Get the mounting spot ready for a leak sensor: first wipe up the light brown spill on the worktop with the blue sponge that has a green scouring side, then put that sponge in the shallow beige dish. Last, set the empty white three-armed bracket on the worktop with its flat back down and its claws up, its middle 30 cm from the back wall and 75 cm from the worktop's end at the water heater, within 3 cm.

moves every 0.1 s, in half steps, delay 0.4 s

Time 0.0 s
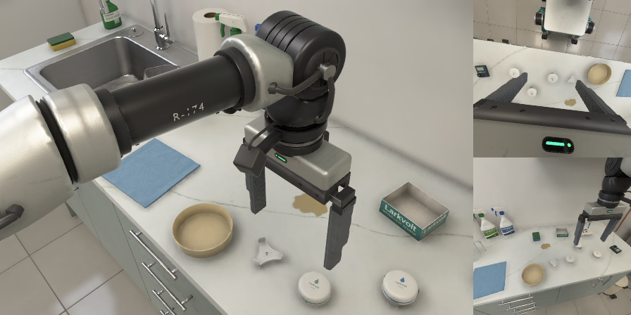C542 R513623347500600500432500574128e441556297

hold
R501504508502500499500
R504510520503500497497
R509520544504500494500
R515532567507500491497
R521544593512498488500
R525550609515498485497
R527554619517498484500
R526556621516498482497
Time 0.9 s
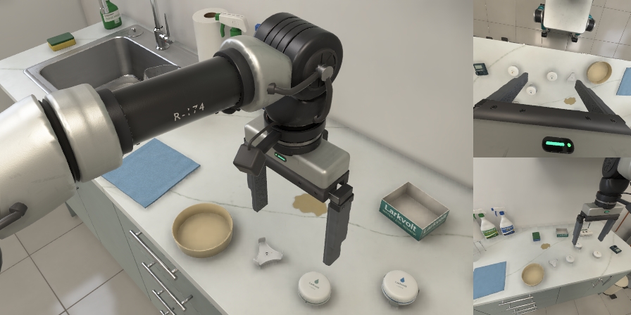C542 R515626353503600503432500574122e442557299

R527556623516498482500
R527556623516498482497
R527554623518500482500
R527556623518500482497
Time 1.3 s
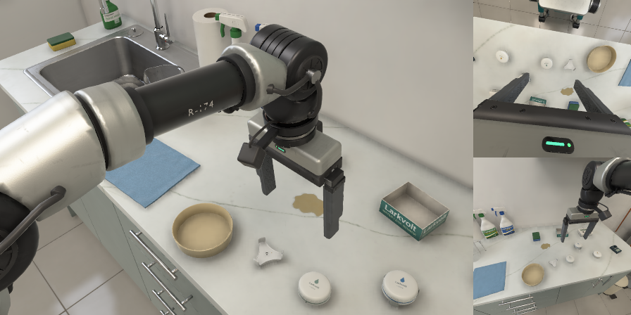C542 R519634371511599510432500573116e446561306

R527554623518498482500
R529554622516498482497
R529554622516498482500
R527554623518498482497
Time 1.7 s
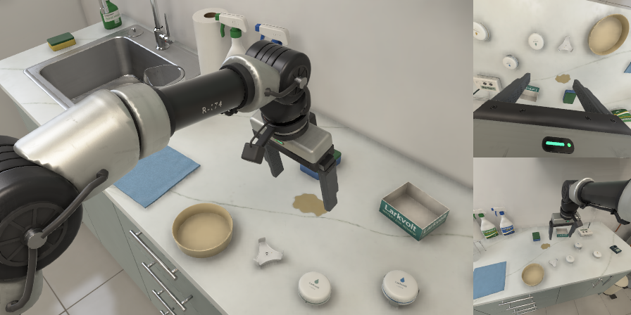C542 R524645395522595521431500573110e450566316

R529554622518498482500
R529554622518500482497
R528554620516500482500
R529556616516498482500
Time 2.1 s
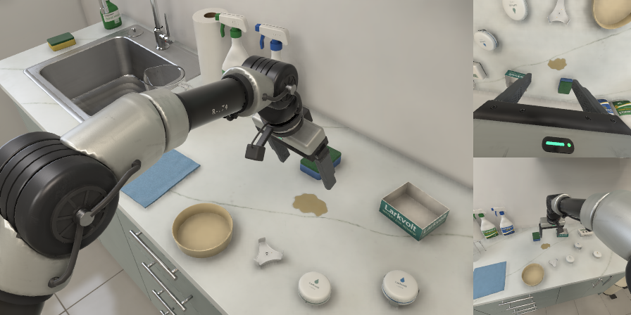C542 R529655417531590530430500572104e453575327

R529558601514498486500
R529558581511498489500
R526552557508500492500
R520540533504500494503
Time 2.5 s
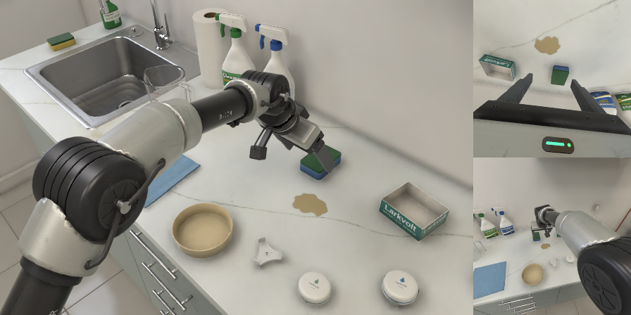C542 R533665438539583539430500571101e456589340

R513524516
R507512506501500497497
hold
hold
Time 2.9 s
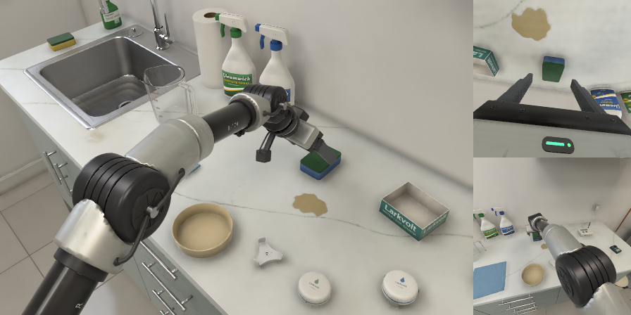C542 R537674450543580543430500571101e459602348

hold
hold
hold
R503506501
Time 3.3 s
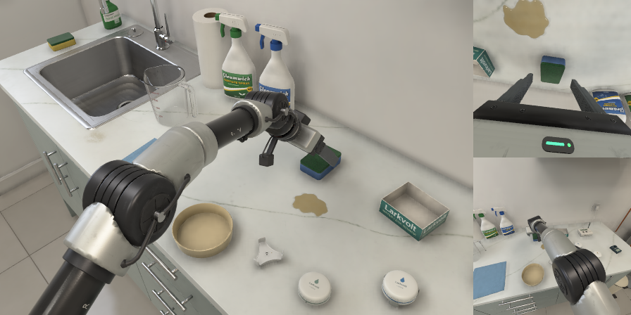C542 R538676451544579543430500571100e459604348

R506516504
R513530505
R517540510
R518544512
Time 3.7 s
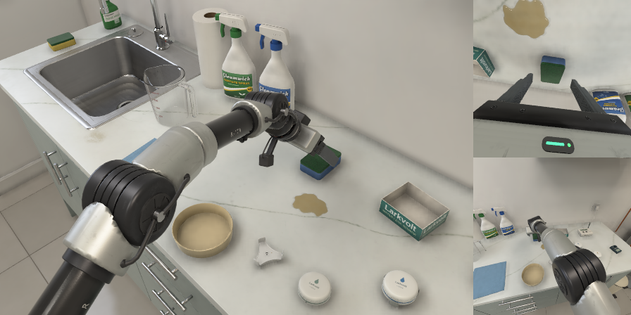C542 R538676451544579543430500571100e459604348

R516540513
R511528511
R507516506
hold
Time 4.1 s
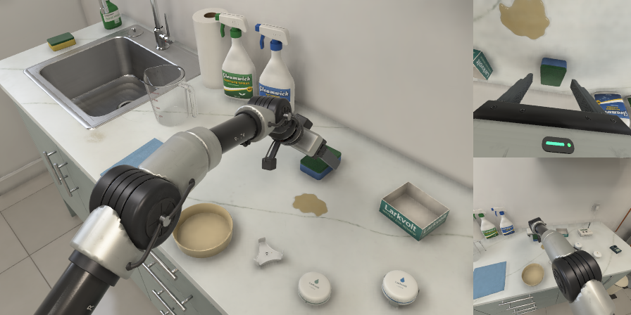C542 R541683452544579543430500571100e461611350

R501502502
hold
R500500500500500500460
R500500500500500500460
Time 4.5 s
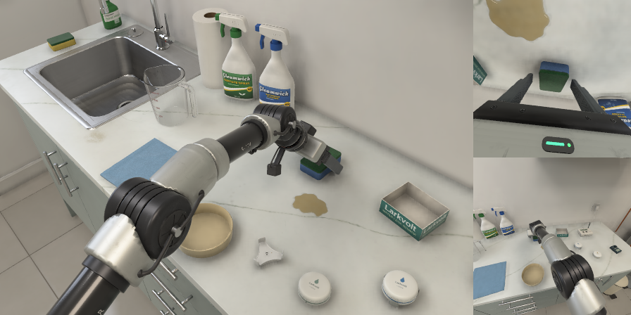C542 R543687454544579543430500571100e462616351

R500500500500500500460
R500502500500500500469
hold
R500502500
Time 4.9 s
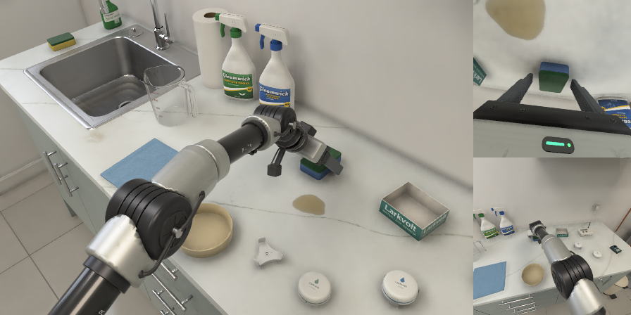C542 R543687454544579543430500571075e462616351

hold
hold
hold
hold
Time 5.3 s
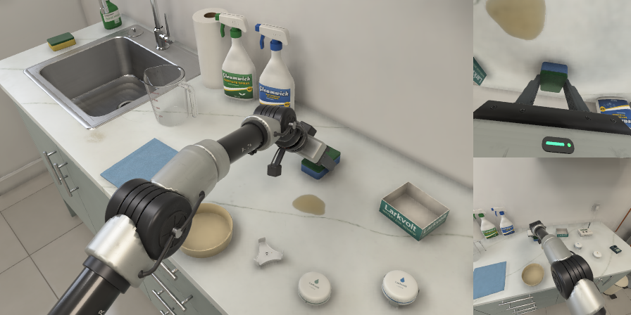C542 R543687454544579543430500571052e462616351

hold
R500502500500500500497
hold
hold
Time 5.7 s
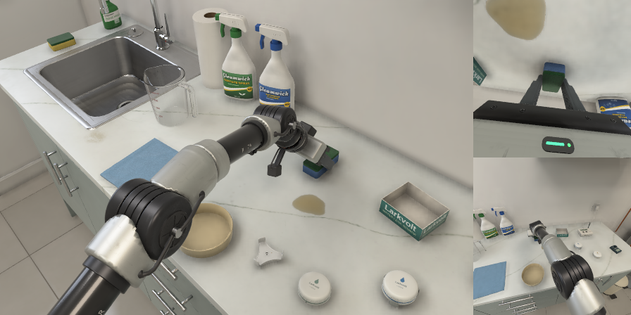C542 R543687454544579543430500571047e462616351

R495504493499500503500
R487504484497500503500
R467506462492500508500
R447506440489498511500
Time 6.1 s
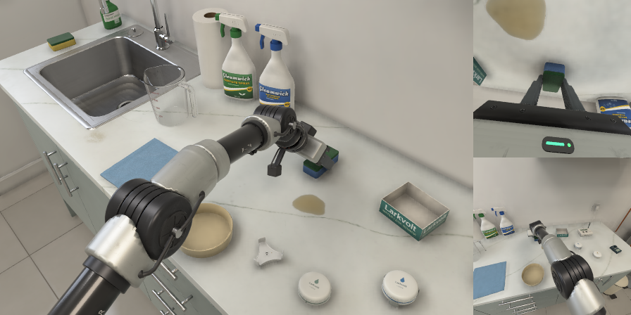C542 R543687454544579543430500571046e462616351

R428506421485498515500
R423504413484498518500
R428504415484500518500
R443504420485500515500
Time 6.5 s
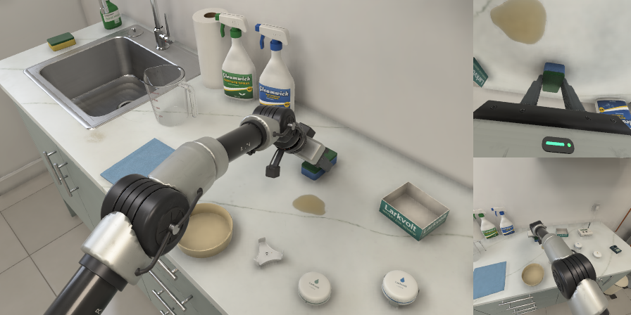C542 R539687450542581542429500571047e460607349

R474502431489500511500
R507502439
R539502443
R553502441
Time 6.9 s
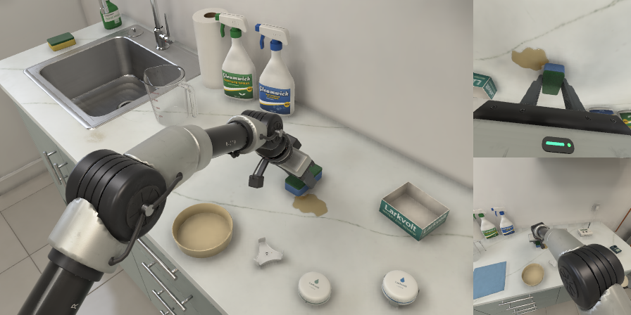C542 R527687435534587535429500570048e456591342

R560502441498500501500
R559502443
R553502445
R543502452
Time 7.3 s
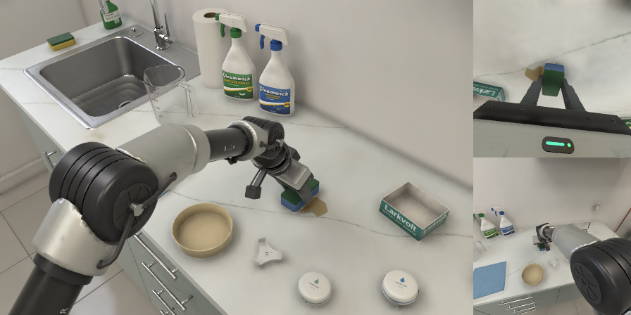C542 R528688424531590532429500570047e459587336

R517500469
R494500492
R469500519
R452500541
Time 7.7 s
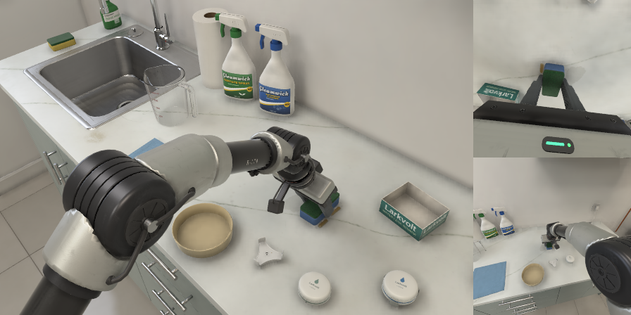C542 R539688413531590531429500570047e465586331

R444500553
R442500559
R442500559
R446500557
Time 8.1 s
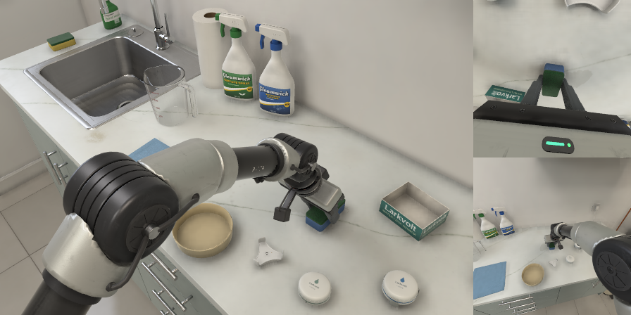C542 R537688413531590531429500570046e463585331

R453500548
R466500533
R482500518
R492500508
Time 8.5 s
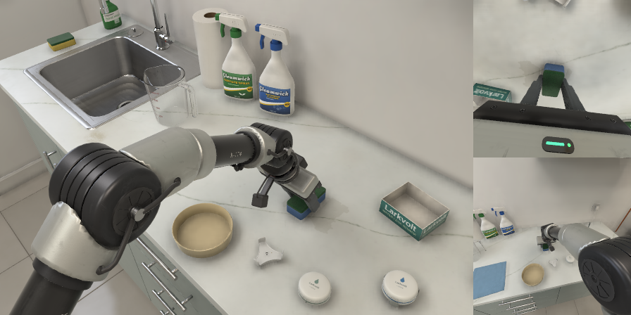C542 R526688423531590531429500570047e456586338

hold
hold
R495492498
R489482494
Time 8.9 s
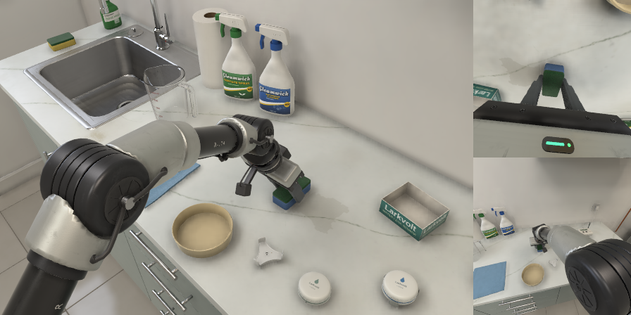C542 R521688429531590531429500570046e454587340

R476466488
R464452482
R447446472
R433448465
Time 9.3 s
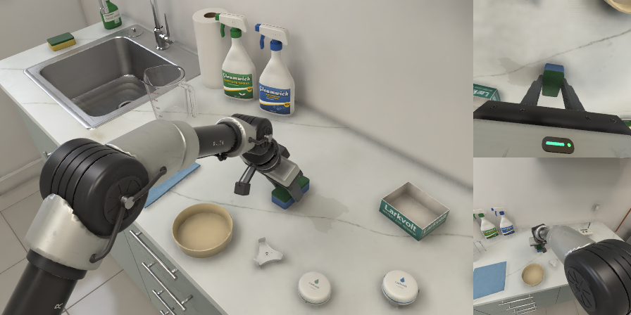C542 R520687429531590531429500570046e453586339

R417462456
R408476451
R398490447
R392496443
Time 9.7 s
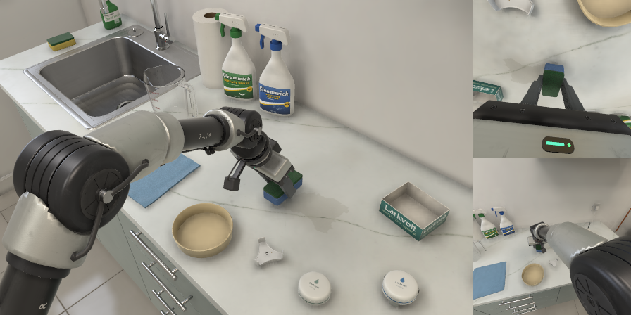C542 R511678424531590532429500570046e447577334

R389500442
R390500444
R401500448
R414500454
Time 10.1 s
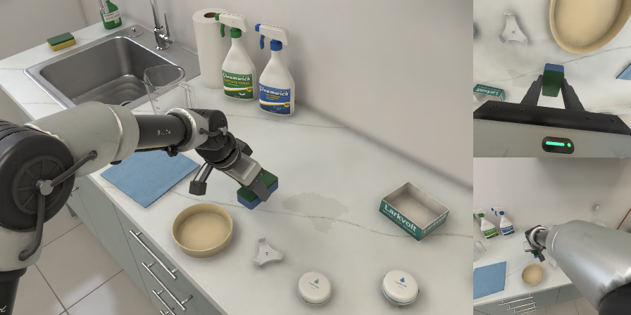C542 R496675416531590532429500570046e435566326

R433500465
R453502476
R476500488
hold
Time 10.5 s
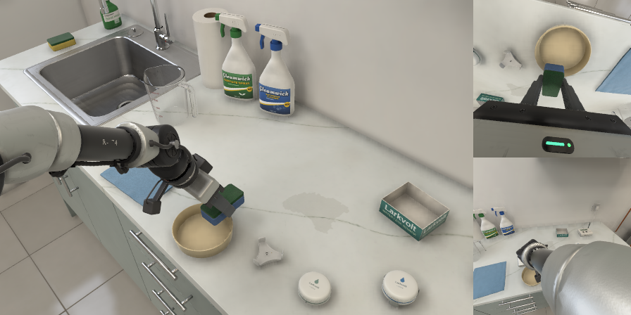C542 R477675406531590532429500570046e424560317

R497500499
hold
hold
R500514500
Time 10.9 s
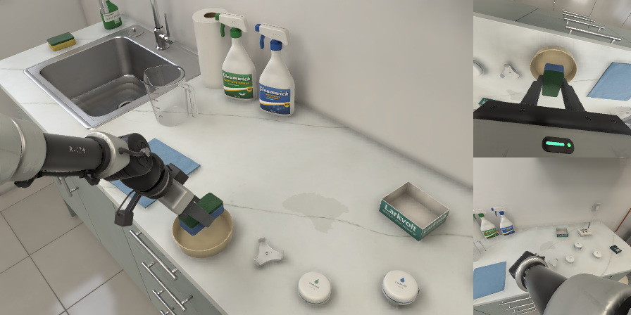C542 R470675402531590532429500570046e421558314

R499528498
R499548498
R499558498500498500500
R499554498
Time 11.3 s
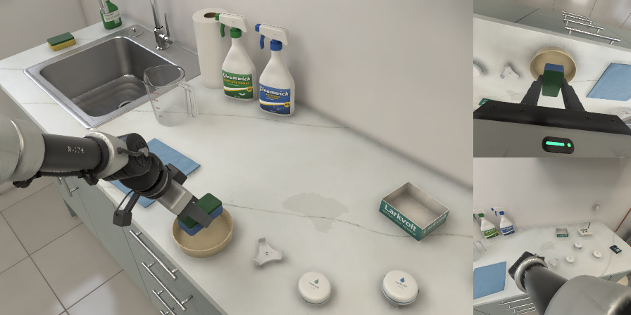C542 R469675402531590531429500570046e421558315

R499538498
R499520498
hold
hold
